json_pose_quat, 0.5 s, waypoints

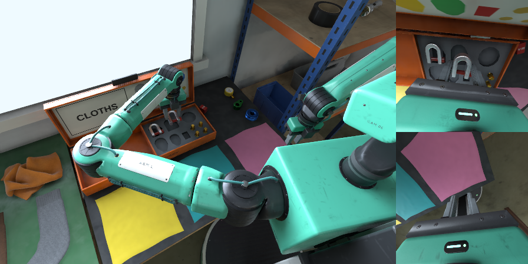R 300 -66 168, 0 0 -100, -1 -100 0, 27. L 546 367 109, 0 0 -100, 23 -97 0, 46. Base. Camera -92 422 842, 58 -16 -80, -19 -98 6
{"right": {"position": [0.300, -0.066, 0.168], "rotation": [0.001, -1.000, 0.003, 0.002], "gripper": 0.027}, "left": {"position": [0.546, 0.367, 0.109], "rotation": [0.001, -0.993, -0.117, 0.001], "gripper": 0.046}, "base": [0.000, 0.000, 0.000]}

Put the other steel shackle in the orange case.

{"right": {"position": [0.300, -0.066, 0.167]}, "left": {"position": [0.548, 0.381, 0.081], "rotation": [-0.001, -0.987, -0.161, 0.003], "gripper": 0.038}}
